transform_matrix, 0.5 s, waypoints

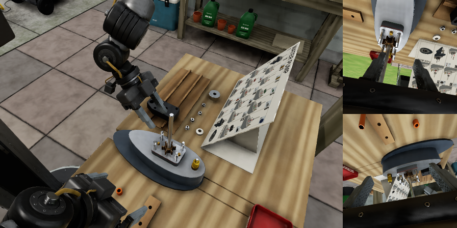R 468 -8 991, 17 56 -81, -96 29 0, 110. L 457 227 983, 62 -12 -78, 18 98 0, 55. Base. Camera 602 -128 1468, -18 61 -77, 94 34 5
right matrix: -0.237 -0.956 0.172 0.468 -0.773 0.293 0.563 -0.008 -0.588 0.001 -0.809 0.991; gripper: 0.110
left matrix: -0.767 0.180 0.615 0.457 0.138 0.984 -0.116 0.227 -0.626 -0.004 -0.780 0.983; gripper: 0.055
base: 0.000 0.000 0.000

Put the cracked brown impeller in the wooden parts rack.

right matrix: -0.237 -0.956 0.172 0.468 -0.772 0.293 0.564 -0.009 -0.589 0.001 -0.808 0.992
left matrix: -0.770 0.176 0.613 0.488 0.138 0.984 -0.110 0.193 -0.623 0.000 -0.782 0.958; gripper: 0.051
